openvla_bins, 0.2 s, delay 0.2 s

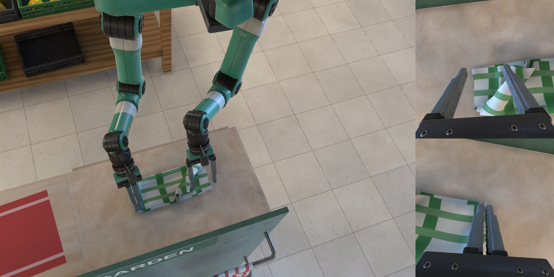R -232 226 1353, 22 88 43, -91 34 -25, 4. L -14 147 1371, 9 81 57, -94 25 -21, 64. Base. Camera 2488, 8 -45 -89

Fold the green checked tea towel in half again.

132 108 127 128 125 120 19 128 128 128 128 128 128 206 128 128 128
